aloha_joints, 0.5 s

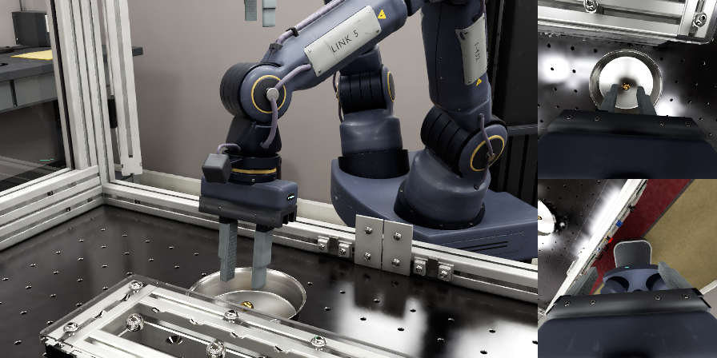R joints -54 31 -8 55 -10 108 45, 374 44 349, 0 0 -100, 0 -100 0, 110. L joints 13 25 -8 86 -24 55 37, 499 426 73, 12 12 -98, 72 -69 0, 34. Torso joints 455. Camera 642 1082 432, -25 -91 -33, -96 27 -1
[0.221, 0.433, -0.141, 1.503, -0.419, 0.960, 0.642, 0.31, -0.947, 0.546, -0.140, 0.968, -0.173, 1.887, 0.784, 1.00, 0.455]

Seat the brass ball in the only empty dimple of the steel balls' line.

[0.246, 0.489, -0.156, 1.547, -0.426, 0.853, 0.652, 0.31, -0.947, 0.546, -0.140, 0.968, -0.173, 1.887, 0.784, 1.00, 0.455]
